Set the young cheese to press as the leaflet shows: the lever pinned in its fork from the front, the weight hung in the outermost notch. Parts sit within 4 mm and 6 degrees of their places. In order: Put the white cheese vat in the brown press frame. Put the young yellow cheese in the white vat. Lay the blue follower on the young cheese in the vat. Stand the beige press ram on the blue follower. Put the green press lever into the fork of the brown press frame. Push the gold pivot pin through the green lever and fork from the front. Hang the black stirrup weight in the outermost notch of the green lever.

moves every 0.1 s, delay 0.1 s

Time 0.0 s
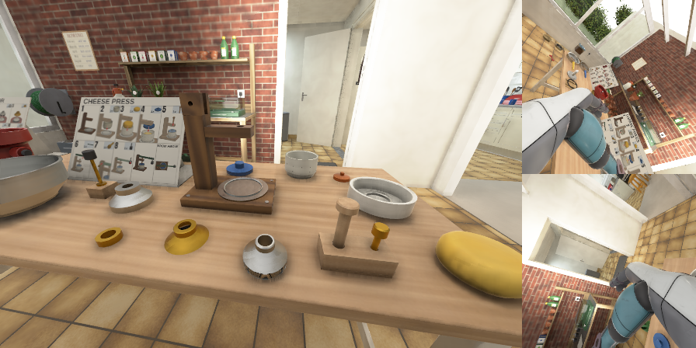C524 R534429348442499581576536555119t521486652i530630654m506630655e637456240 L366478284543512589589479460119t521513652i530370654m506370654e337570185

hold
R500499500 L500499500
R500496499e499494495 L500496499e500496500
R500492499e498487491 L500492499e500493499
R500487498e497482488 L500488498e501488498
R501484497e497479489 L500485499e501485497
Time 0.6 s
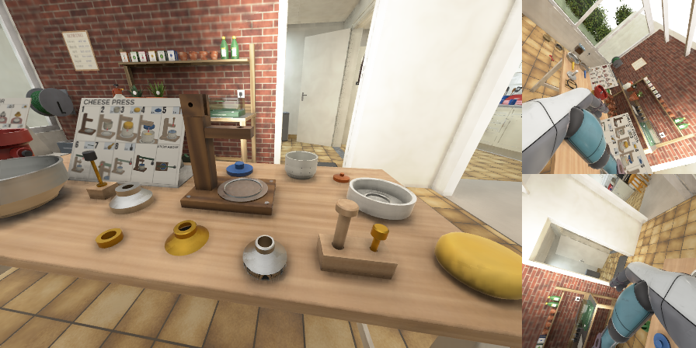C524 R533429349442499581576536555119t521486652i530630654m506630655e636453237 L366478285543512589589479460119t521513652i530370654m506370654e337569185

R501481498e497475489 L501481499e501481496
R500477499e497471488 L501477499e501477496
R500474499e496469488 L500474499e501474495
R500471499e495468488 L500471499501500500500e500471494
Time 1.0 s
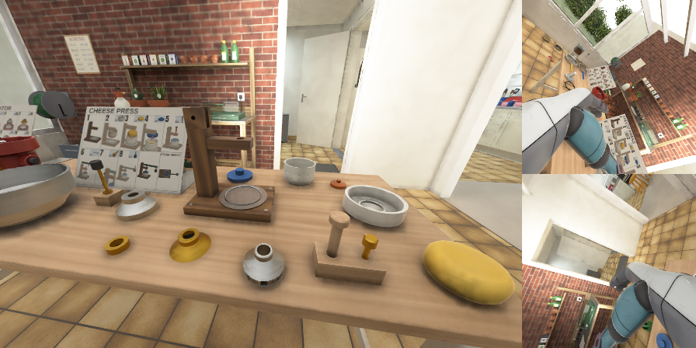C524 R533429351442499581576536555119t521486652i530630654m506630655e634451236 L366478287543512589589479460119t521513652i530370654m506370654e337569187

R500473499501500500500e496469489 L500473499e501472494
R501475499e497470490 L500475499e501474494
R501477499e498471491 L499478500e502476496
R500478500e497471492 L500478500e502476496
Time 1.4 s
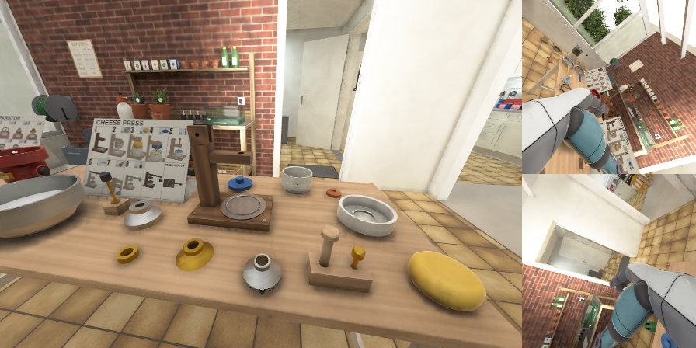C524 R533429354442498581576535555119t521486652i530630654m506630655e632450235 L365479290543511589589480459119t521513652i530370654m506370654e337569188

R500479500e497472493 L500478500e501477496
R500478500e497472493 L500477500e501475496
R500478500e497472493 L500478500e501477496
R500478500e497472494 L500478500e501477496
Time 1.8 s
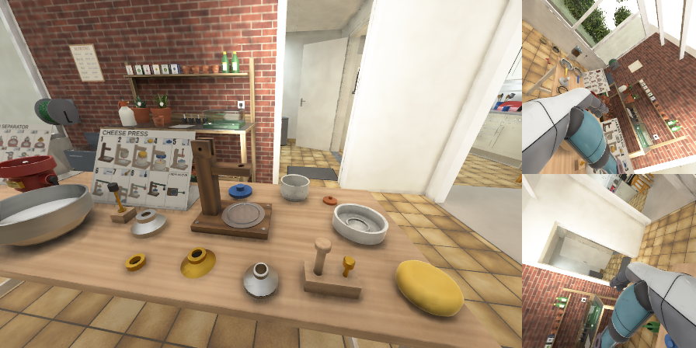C524 R532431357442498581576535555119t521486652i530630654m506630655e631449236 L364480294543511589589480459119t521513652i530370654m506370654e337570190

R500479500e497473494 L500479500e501478496
R500477500e497473494 L500477500e501476496
R500478500e497473494 L500478500e501477497
R500477500e497473494 L500477500e501475497
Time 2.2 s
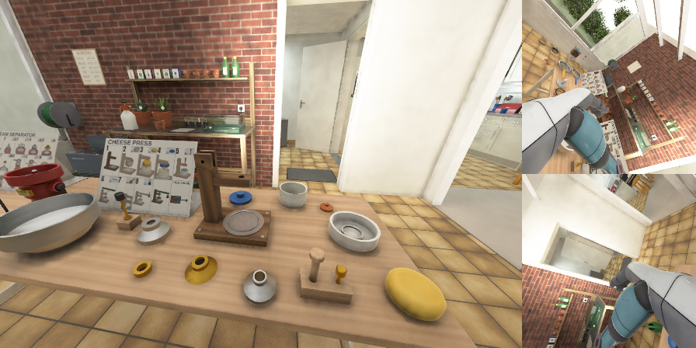C524 R531432361442498581576535555119t521486652i530630654m506630655e629449237 L364481297543511589589480459119t521513652i530370654m506370654e336571191

R501478500e497474495 L500479500e501477497
R500477501e497474495 L500477500e500475496
R500478500e496475495 L500478501e500476497
R500479500e496476495 L500478501e500476497
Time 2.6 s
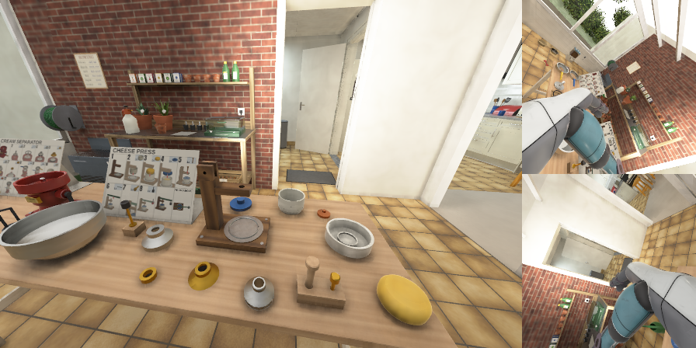C524 R531433364442498581576535555119t521486652i530630654m506630655e627448237 L363482300543511589589480459119t521513652i530370654m506370654e336571193

R500479500e497477496 L499479500e500478498
R500479501e497477496 L499479500e500478498
R500479501e497477496 L500480500e500479498
R500480500e497477496 L500480500e500479498
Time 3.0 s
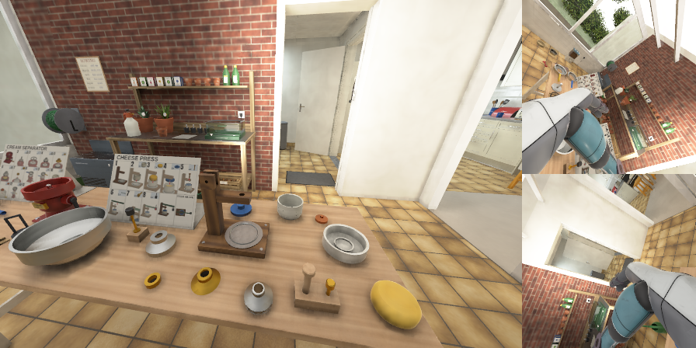C524 R530433366442498581576535555119t521486652i530630654m506630655e625448238 L363482302543511589589480459119t521513652i530370654m506370654e336571194

R500479500e497477496 L500478500e500477498
R500479500e497477496 L500478500e500477499
R500478500e497477496 L500478500e500477499
R500479500e497477496 L500480500e500479499
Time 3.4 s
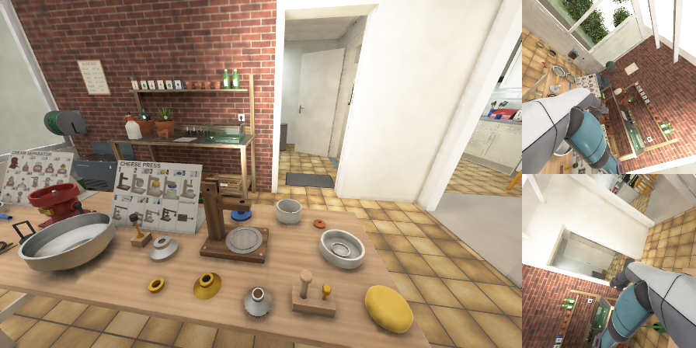C524 R530433368442498581576535555119t521486652i530630654m506630655e624447238 L362483305543511589589480459119t521513652i530370654m506370654e335571195

R500479500e497477496 L500479500e500478499
R500479500e497477496 L500479500e500478499
R501477500e497476496 L500478500e500476498
R501477500e497475496 L500478500e500477499
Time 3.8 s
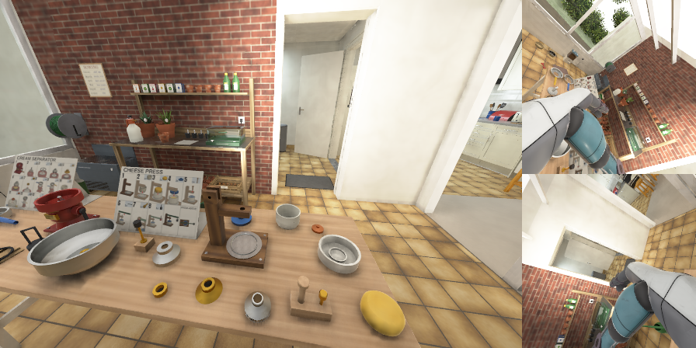C524 R530434370442498581576535555119t521486652i530630654m506630655e622447239 L362483307543511589589480459119t521513652i530370654m506370654e335570197

R500477500e496474495 L500477500e500476499
R499478500e496474495 L500477500e500477500
R500478500e496474495 L500478500e500477499
R500479500e496474495 L500478500e501478500
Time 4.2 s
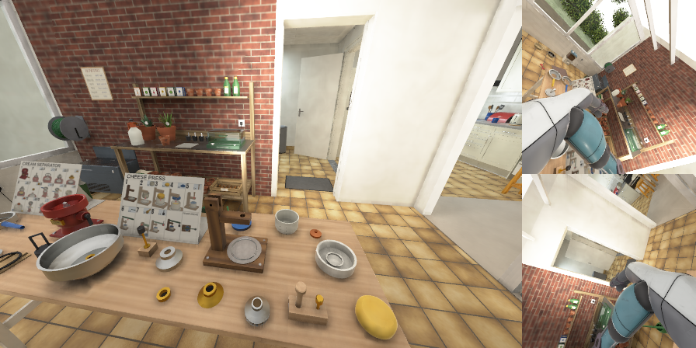C524 R529434373442498581576535555119t521486652i530630654m506630655e620446239 L362483309543511589589480459119t521513652i530370654m506370654e335571199

R500481501e496474495 L500480500e501480500
R500483501e497474496 L500483501e502484502
R500488501e497478497 L499488501e503488502
R500492501499500500500e497484497 L499492501499500500500e502491502
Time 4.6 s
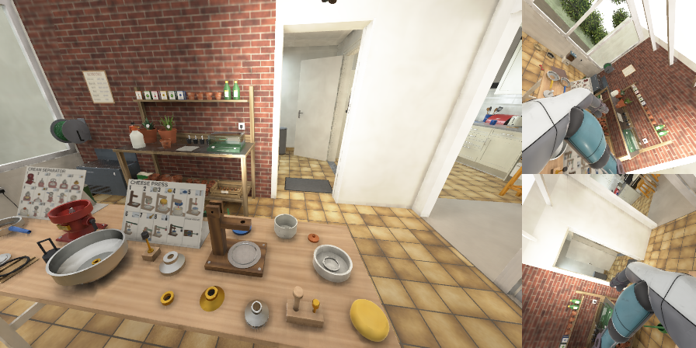C524 R529437376442498581576535555119t521486652i530630654m506630655e618446241 L361486313543511589589480459119t521513652i530370654m506370654e335574203

R500498502e497492499 L500497502
R499499502 L500499501
hold
hold
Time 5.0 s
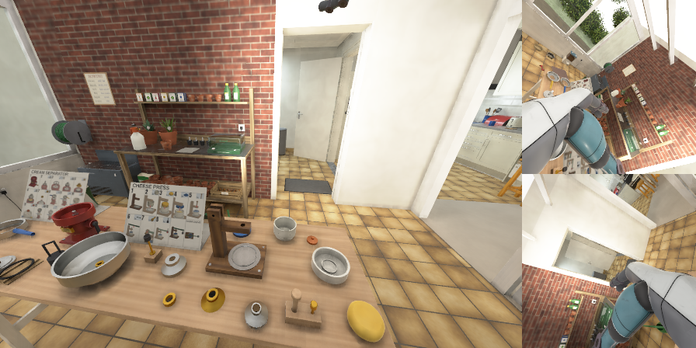C524 R528439378442499581576536555119t521486652i530630654m506630655e617447242 L361488314543512589589479459119t521513652i530370654m506370654e335577204

hold
hold
L500499500
Rt500497499i500504498m500501499
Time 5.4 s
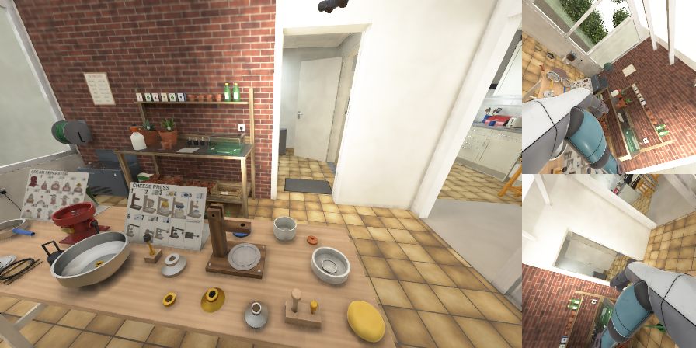C524 R528439378442499581576536555119t521486652i530630654m506630655e617447242 L361488314543512589589480459119t521513652i530370654m506370654e335576204

Rt500488495i500515493m500509495
Rt500478487i500522486m500518488
Rt501475483i500524481m500526481
Rt500481484i500517484m500518485
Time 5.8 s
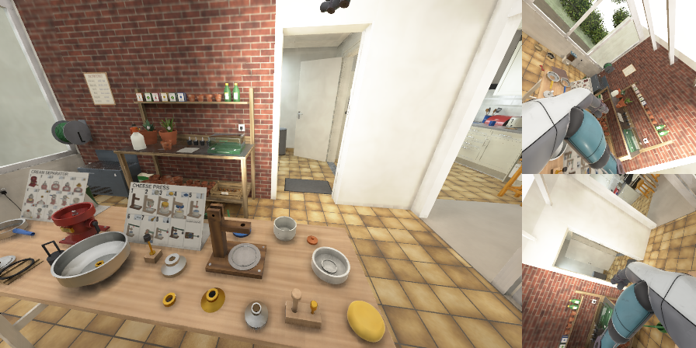C524 R528439378442499581576536555119t521470644i530646645m506643647e617447242 L361488314543512589589479459119t521513652i530370654m506370654e335576204

Rt497489489i500510489m500510490
Rm500506494
Rt500498497
hold
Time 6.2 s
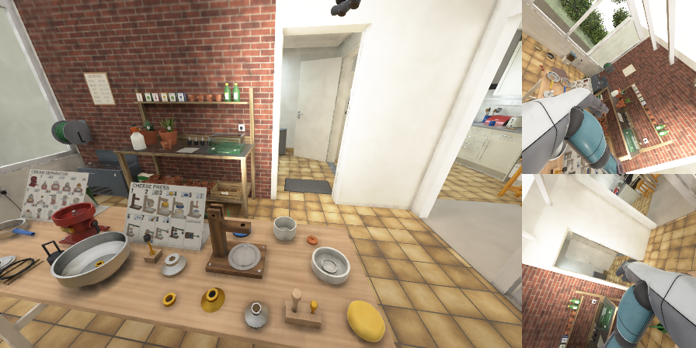C524 R528439378442499581576536555119t519456631i530659631m506659633e617447242 L361488314543512589589480459119t521513652i530370654m506370654e335576204

R501500500
R503501500499500502500
R506502501498500504500
R510504501497500506500e506504498
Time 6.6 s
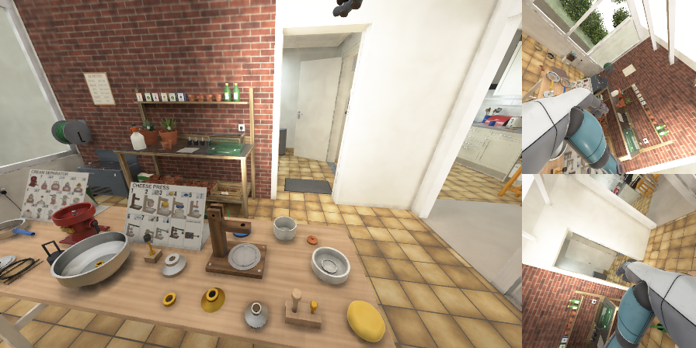C524 R529439378442499581575538554119t521455630i530659630m506660631e619448242 L361488314543512589589479459119t521513652i530370654m506370654e335576204

R514506502496500508500e509505497
R517507502496500511500e512507497
R520509503495500513500e515510498
R523512504493500515500e517512498
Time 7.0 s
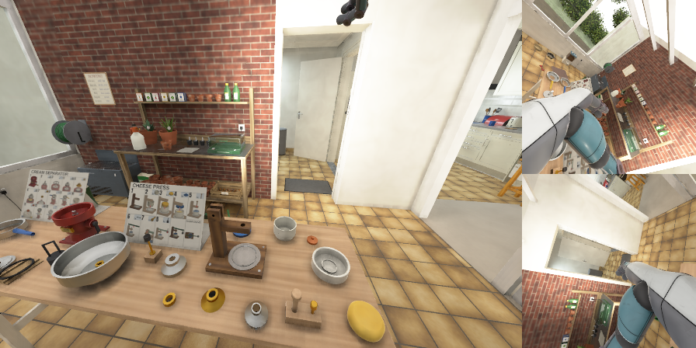C524 R534441379442495581569550552119t521455630i530659630m506660631e623451241 L361488314543512589589480459119t521513652i530370654m506370654e335576204

R525513504492500518500e520514498
R527513503492499521500e523516497
R529516503491499523500e525519497
R530517503490499525500e526521498
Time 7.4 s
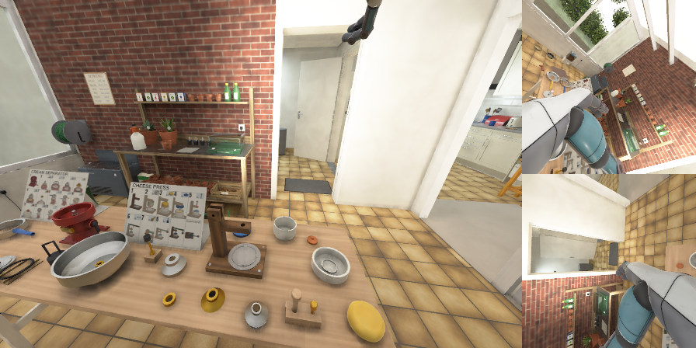C524 R545446380443488582553571547119t521455630i530659630m506660631e632457239 L361488314543512589589479459119t521513652i530370654m506370654e335576204

R531519503489500527500e526524499
R531520503489500529500e527526498
R530522503488499531500e528530499
R530522503487499533500e529532500
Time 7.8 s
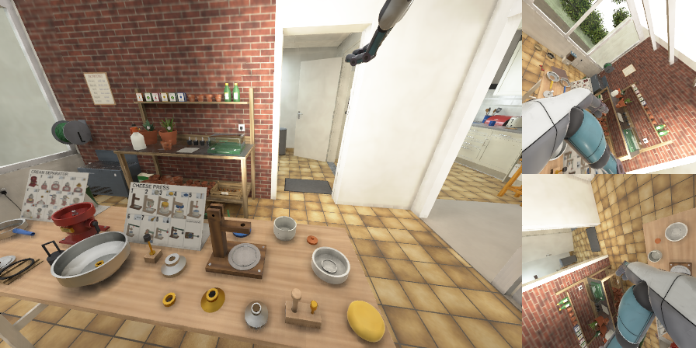C524 R557454382450480584520592534119t521455630i530660630m506660631e643467238 L361488314543512589589479459119t521513652i530370654m506370654e335576204

R530523504487500535500e529535501
R529523504486500537500e529537502
R527524504486499538500e529540502
R526524504485499540500e528543503
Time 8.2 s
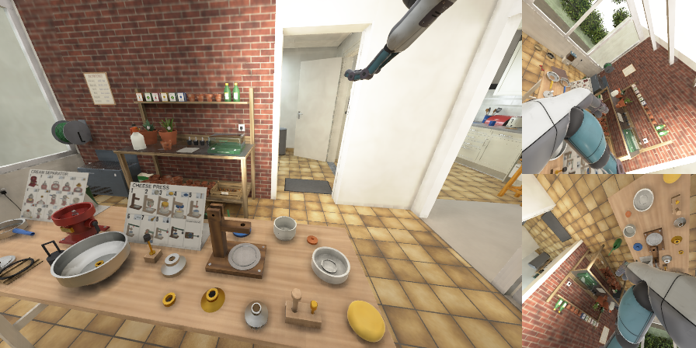C524 R569462383462473588471594517119t521455630i530660630m506660631e654482239 L361487314543512589589480459119t521513652i530370654m506370654e335576204

R525526505485499541500e527546505
R525526507484499542500e525548506
R523526508483499542500e523549507
R522528509482499543500e520552509
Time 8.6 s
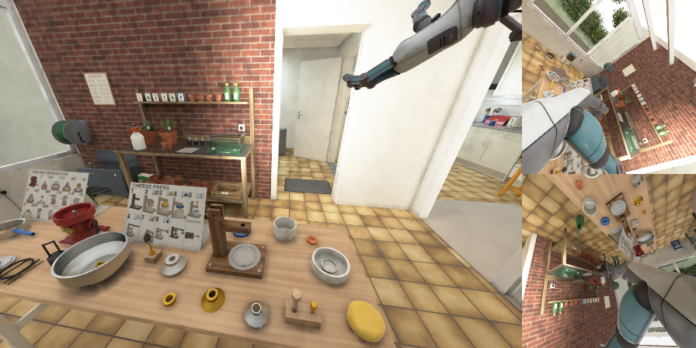C524 R580473386477474594423564499119t521455630i530660630m506660631e664500241 L361488314543512589589480459119t521513652i530370654m506370654e335576204

R519529510482499544500e518553510
R518531512481498544500e515554511
R515531513480498544500e513555512
R513534515479498544500e510556514
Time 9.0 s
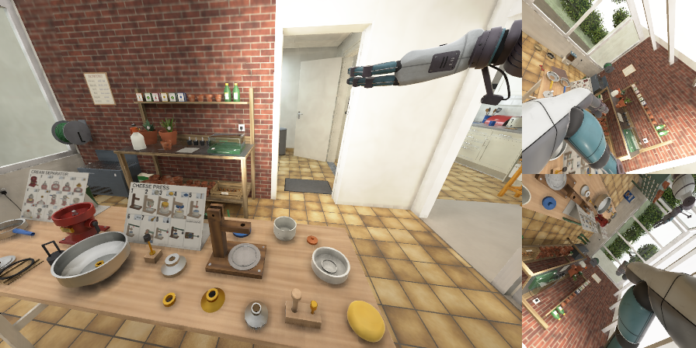C524 R588485390487490599401505487119t521455630i530660630m506660631e670521244 L361487314543512589589480459119t521513652i530370654m506370654e335576204

R511534516479498543500e507557515
R510538519479498543500e503555517
R509539522478499543500
R509540526477501542500
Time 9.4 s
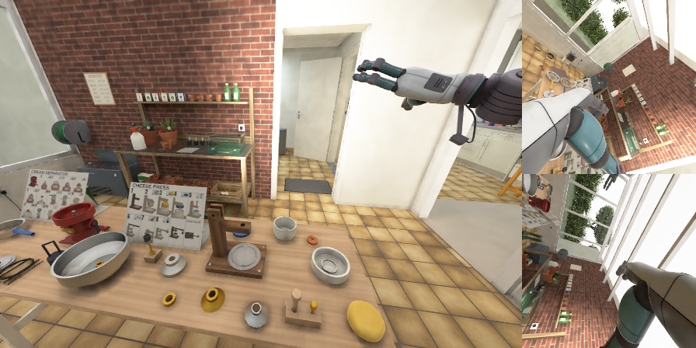C524 R593500397483511598418443493119t521455630i530660630m506660631e672542250 L361487314543512589589480459119t521513652i530370654m506370654e335576204

R510544530476502541500
R509548534475504541500
R509555537473507540500e489548523
R505560537472509536500e486546525
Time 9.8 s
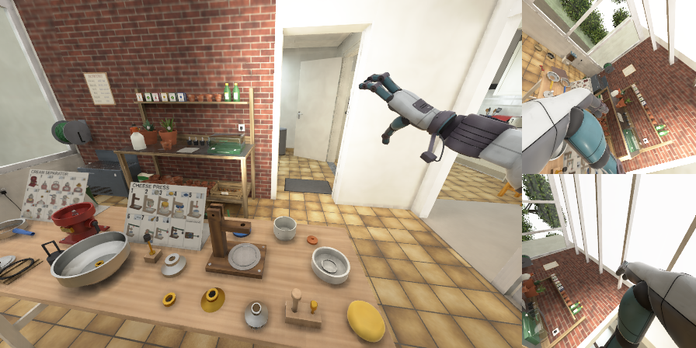C524 R596519409473532591463409521119t521455630i530660630m506660631e669560259 L361487314543512589589480459119t521513652i530370654m506370654e335576204

R500565534471509532500
R495565529471508528500
R490564524472508524500
R485561518473507520500
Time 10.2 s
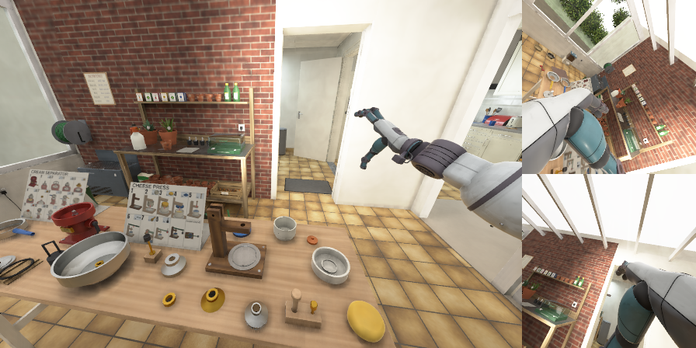C524 R595546421462552576508420559119t521455630i530660630m506660631e664574268 L361488314543512589589480460119t521513652i530370654m506370654e335576204

R479559513474505517500
R477555508475504515500e485517520
R474550504476503513500e485514520
R472545500478503511500e486512518
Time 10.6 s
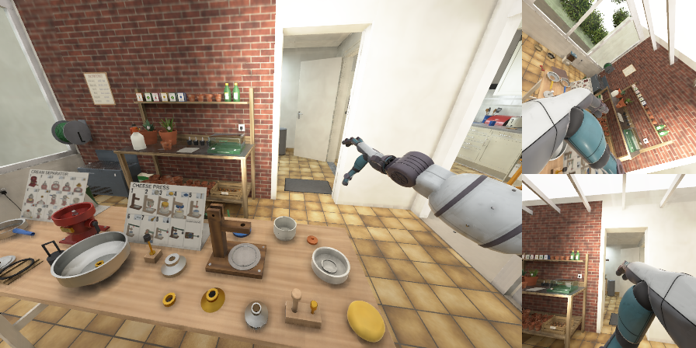C524 R586570425451566557529450582119t521455630i530660630m506660631e657582276 L361488314543512589589480460119t521513652i530370654m506370654e335576204

R471541498480502509500e486511517
R473536496481501507500e487509516
R475531494483500506500e488507515
R477525494486500505500e490506512
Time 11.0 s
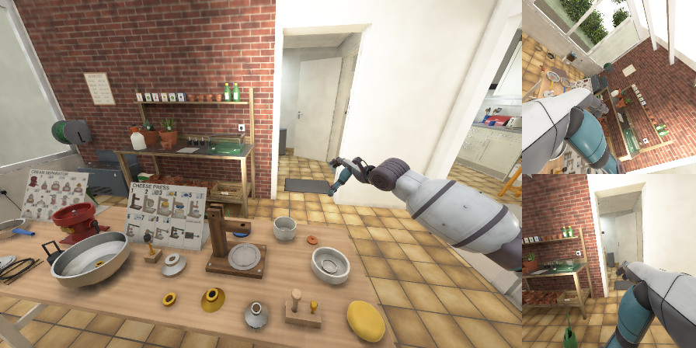C524 R575586424443572539535479591119t521455630i530660630m506660631e652586283 L361488314543512589589480460119t521513652i530370654m506370654e335576204

R480522493488500504500e491505510
R484516494490500503500e493503509
R487513495492499502500
R491508497494499501500
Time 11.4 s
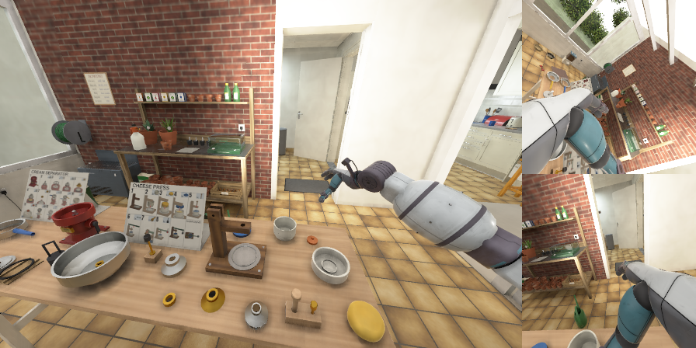C524 R567595421438574527536496593119t521455630i530660630m506660631e649588286 L361488314543512589589480460119t521513652i530370654m506370654e335576204

R495503498
hold
R500501499500500500500
hold
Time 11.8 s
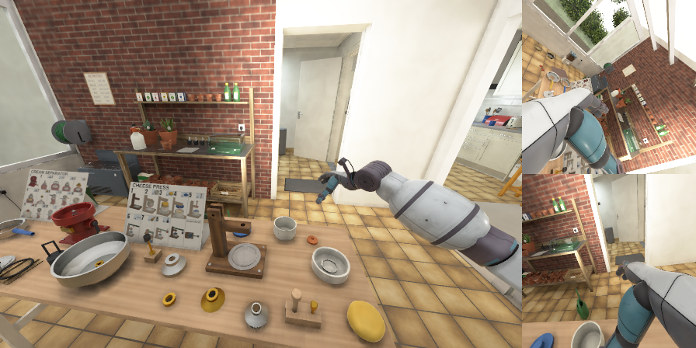C524 R565596420438574524535500594119t521455630i530660630m506660631e648588287 L361487314543512589589480459119t521513652i530370654m506370654e335576204

hold
R499502500500501500500
R497511499500503500500t500504503i500496504m500496504
R493522496500507500500t500507507i500493507m500493507
R489535493500511500500t500510510i500490510m500490510
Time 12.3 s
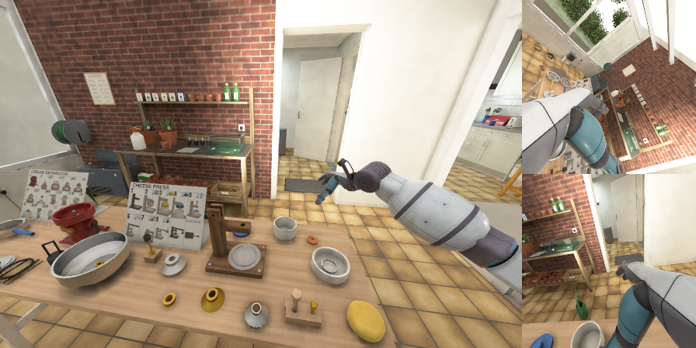C524 R564599420438574525538500592119t521457631i530658632m506659633e648590286 L361487314543512589589480459119t521513652i530370654m506370654e335576204

R486543491500514500500t500511510i500489510m500489510
R484548491500515500500t500511508i500489509m500488509
R484548491500515500500t501509505i500488508m500488508e484531497
R484549492500515500500t501506503i500494504m500495504e481532498
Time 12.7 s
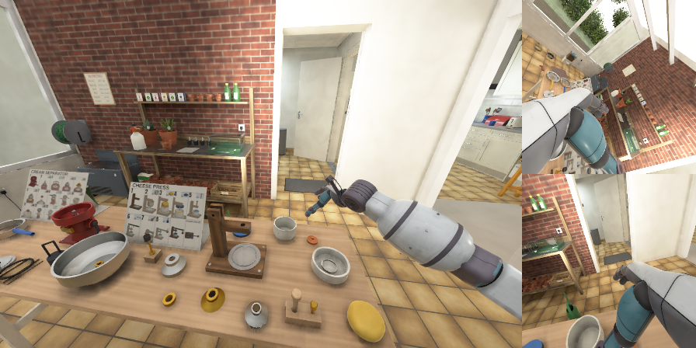C524 R559616417444574537555500584119t521470643i530645644m506645645e643602284 L361487314543512589589480459119t521513652i530370654m506370654e335576204

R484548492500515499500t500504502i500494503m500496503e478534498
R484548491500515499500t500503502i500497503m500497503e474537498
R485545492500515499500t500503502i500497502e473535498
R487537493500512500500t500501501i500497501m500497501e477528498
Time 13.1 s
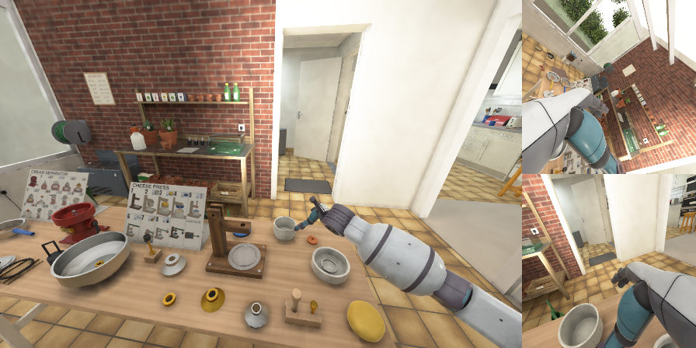C524 R553635414452574547571500571119t522476646i530638649m506639650e634615283 L361487314543512589589480459119t521513652i530370654m506370654e335576204

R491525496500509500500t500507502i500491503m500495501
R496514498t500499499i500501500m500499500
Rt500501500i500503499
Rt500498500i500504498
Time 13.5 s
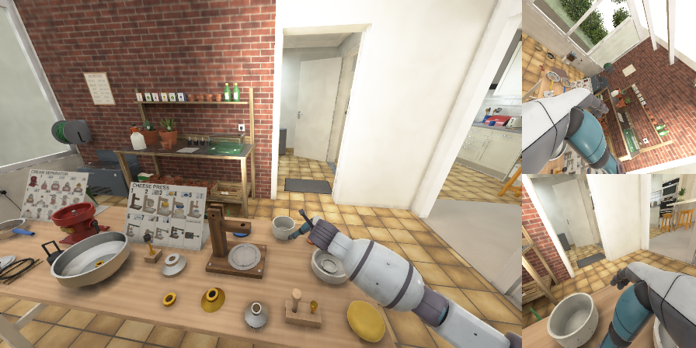C524 R551644413457574552578500563119t522480647i530634651m506635651e630621283 L361488314543512589589480459119t521513652i530370654m506370654e335576204

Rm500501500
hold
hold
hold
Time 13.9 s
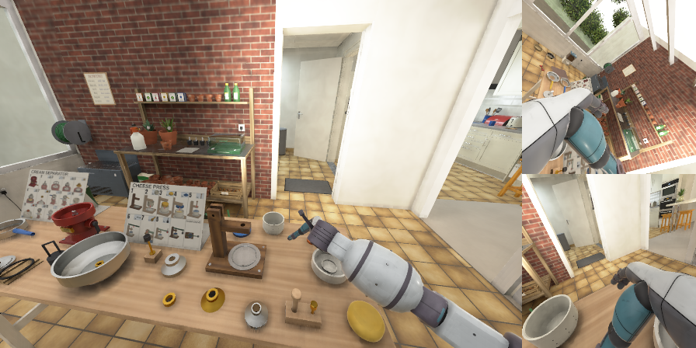C524 R551644413458574552578500563119t521479648i530636649m506637651e630621283 L361488314543512589589480459119t521513652i530370654m506370654e335576204

R491501507500501500500
R482503515
R475505520500502500500
R475506521500503499500e470509520
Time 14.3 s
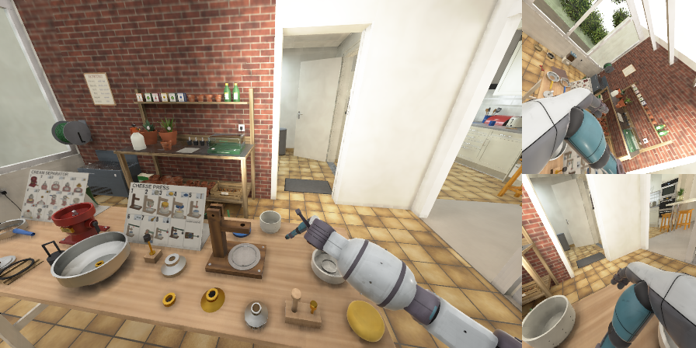C524 R546644417458574552578501562119t521479648i530636649m506637651e622624287 L361487314543512589589480460119t521513652i530370654m506370654e335576204

R475506521e469507521
R476505522500502500500e469506520
R475505521500503500500e468506519
R475505521501503500500e467504518
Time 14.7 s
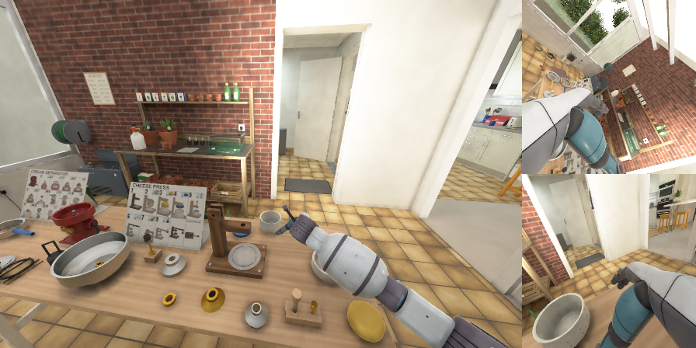C524 R536647425460575553580501560119t521479648i530636649m506637651e610626295 L361487314543512589589480460119t521513652i530370654m506370654e335576204

R475505521501503500500e468503517
R475505522
R474506521500502500500
R475504521500502500500
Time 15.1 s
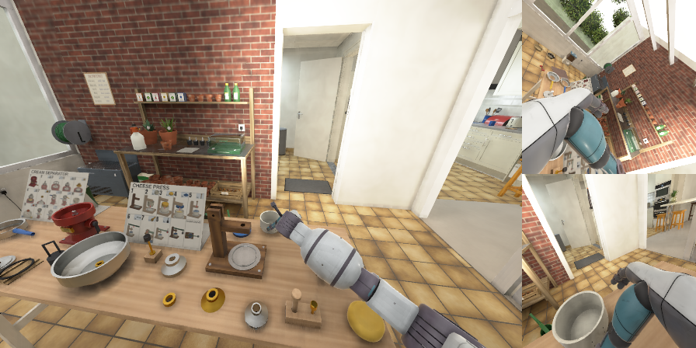C524 R526649434461574554582501557119t521479648i530636649m506637651e597627302 L361488314543512589589479460119t521513652i530370654m506370654e335576204

R477504519500503500500
R481503516
R489503509
hold
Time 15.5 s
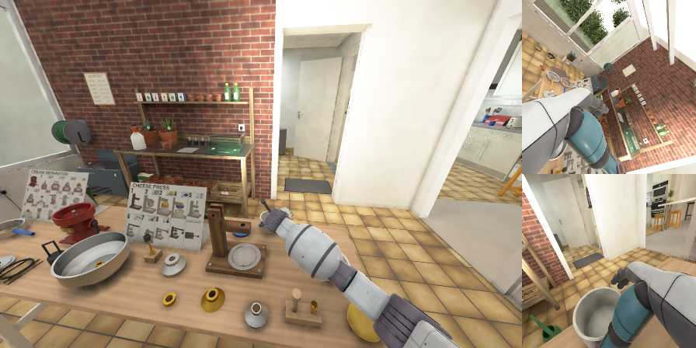C524 R518651441463575555584501555119t521479648i530636649m506637651e587627307 L361488314543512589589479460119t521513652i530370654m506370654e335576204

hold
hold
hold
R498500501t500504502i500499501m500496502e500497502
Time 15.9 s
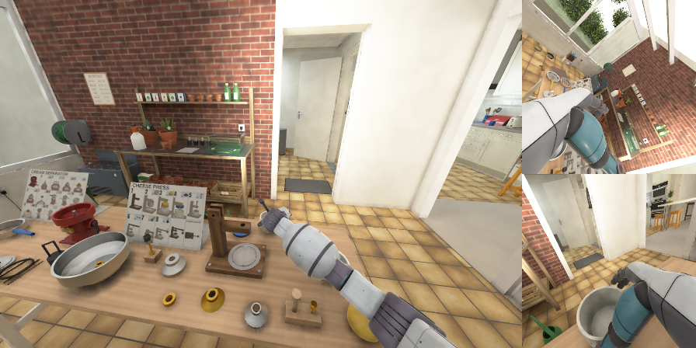C524 R517651442463574556584501555119t521479648i530636649m506637651e586627307 L361488314543512589589480459119t521513652i530370654m506370654e335576204

R497500501t500507504i500495504m500493504e499497503
R498500501t500510505i500492505m500490503
Rt500511504i500489505m500489502
Rt500512502i500488502m500489500
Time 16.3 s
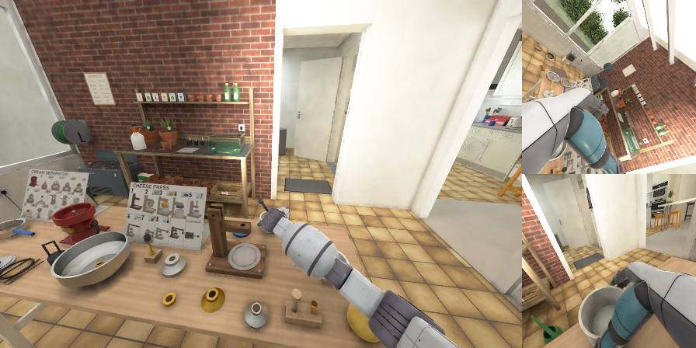C524 R517651442463574556584501555119t521486652i530631653m506629654e586626308 L361488314543512589589480459119t521513652i530370654m506370654e335576204

Rt500505501i500495501m500497500
Rt500506501i500498500
Rt501512503i500497502m500499501
Rt501517504i500492503m500496501
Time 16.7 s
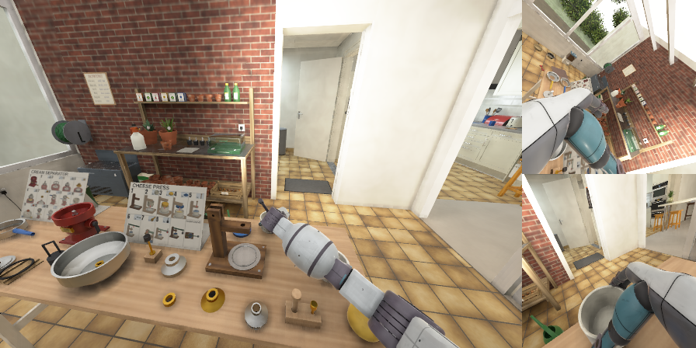C524 R517651442463574556584501555113t521492653i530627654m506624654e586626308 L361488314543512589589480459119t521513652i530370654m506370654e335576204

Rt501515503i500490503m500495501
Rt500517502i499484504m500491500
hold
hold
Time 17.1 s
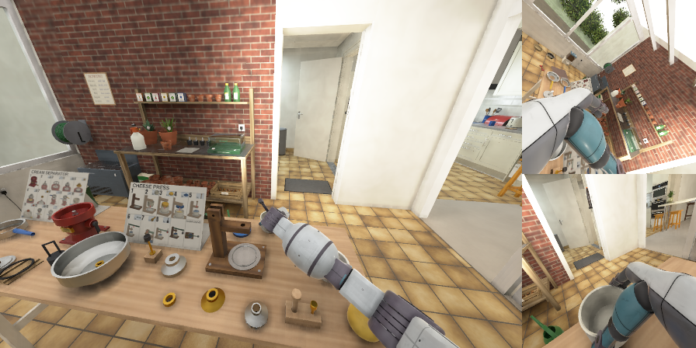C524 R517651442463574556584501555111t521494654i530628654m506623655e586626308 L361488314543512589589480459119t521513652i530370654m506370654e335576204

hold
R500500500500500500500
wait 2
R500490499
R500480496500499500500
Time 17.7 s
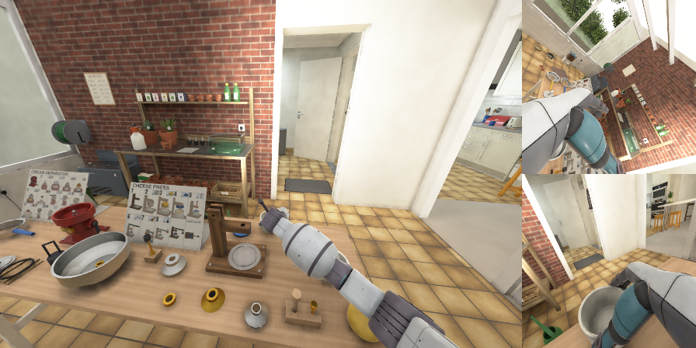C524 R517650442463574556584500555111t521493653i530626655m506622655e586626308 L361488314543512589589480459119t521513652i530370654m506370654e335576204

R501473482500493500500t502518503i500487503
R504476465499488499500e540497486
R506481453500484499500e551497479
R504484449500483500500e551496476
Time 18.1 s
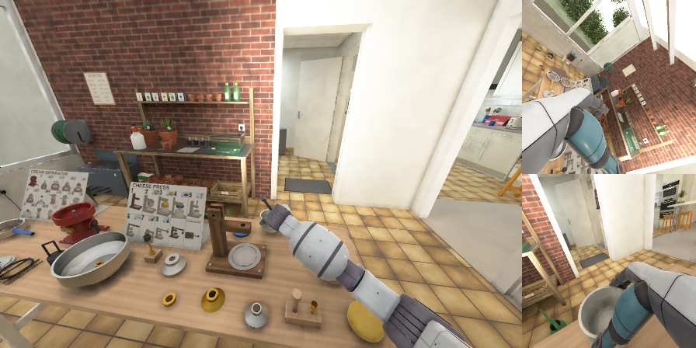C524 R518640430457575551576499565111t521493653i530626655m506622655e599625303 L361488314543512589589479459119t521513652i530370654m506370654e335576204

R501490446499483500500e548496474
R498492446499483500500e545494474
R494495446499482500500e542493475
R492496446499482501500e538491477
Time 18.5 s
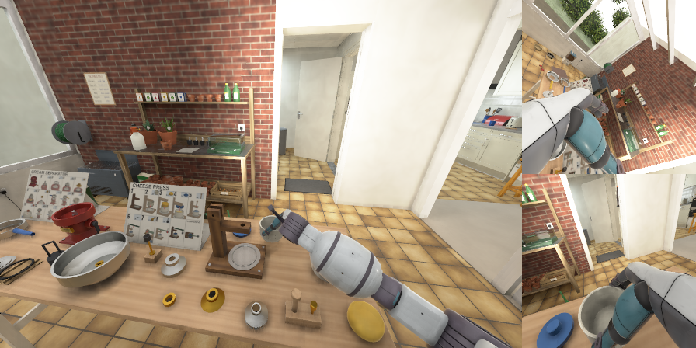C524 R516637408447575540559499581110t521493653i530626655m506622655e617623293 L361488314543512589589480459119t521513652i530370654m506370654e335576204

R489498447499482501500e534490479
R485499449499482500500e528490483
R476501458499484500500e514495491
R468503471499487500500e499501500
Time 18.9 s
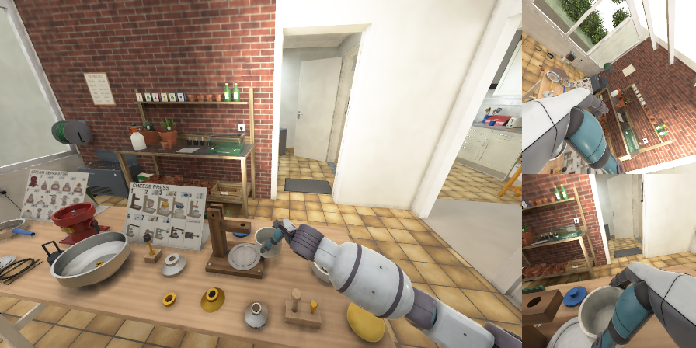C524 R510637388440575526539499592110t521493653i530626655m506622655e627621286 L361487314543512589589480459119t521513652i530370654m506370654e335576204

R464504488499492501500e484507508
R465505502e475511513
R466504509e470512516
R467504510500499500500
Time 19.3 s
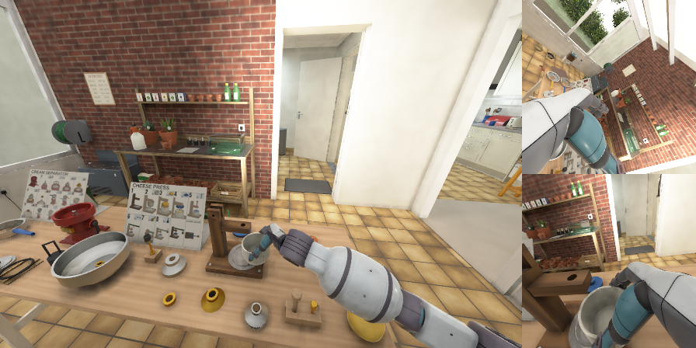C524 R496638386438575521532500595110t521493653i530626655m506622655e618624291 L361488314543512589589479460119t521513652i530370654m506370654e335576204

R471504509
R476502508
R486501505
hold
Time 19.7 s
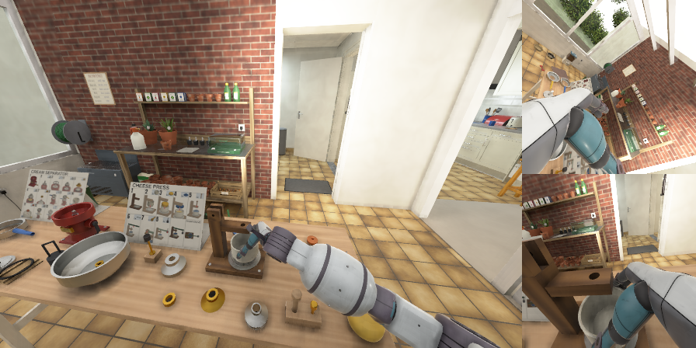C524 R486640389438575521532500595110t521493653i530626655m506622655e609627295 L361488314543512589589480460119t521513652i530370654m506370654e335576204

hold
R500499499i499489503
hold
hold
